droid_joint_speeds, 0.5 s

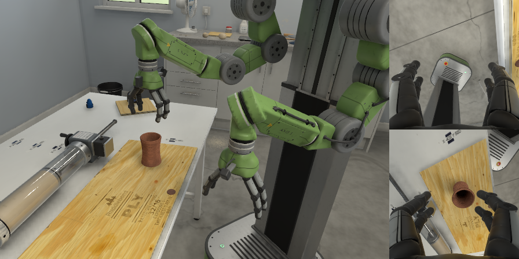R joints 11 -32 86 65 104 165 -23, 428 -264 184, 1 -1 -100, -45 90 -1, 88, tips 18 -52 147, 18 52 147, -18 52 147, -18 -52 147. L joints -13 -31 52 93 116 152 -117, 373 134 88, 0 0 -100, 42 -91 0, 126, tips 18 74 147, 18 -74 147, -18 -74 147, -18 74 147. Torso joints 688. Camera 780 540 567, -50 -74 -45, -84 54 5

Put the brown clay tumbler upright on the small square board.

[-0.18, -0.01, 0.12, -0.18, 0.19, -0.22, 0.29, 0.30, 0.000, 0.000, 0.000, 0.000, 0.000, 0.000, 0.000, 0.000, 0.000, 0.000, 0.000, 0.000, 0.00, 0.05, -0.09, 0.05, -0.01, 0.02, -0.01, 0.00, 0.000, 0.000, 0.000, 0.000, 0.000, 0.000, 0.000, 0.000, 0.000, 0.000, 0.000, 0.000, 0.007]
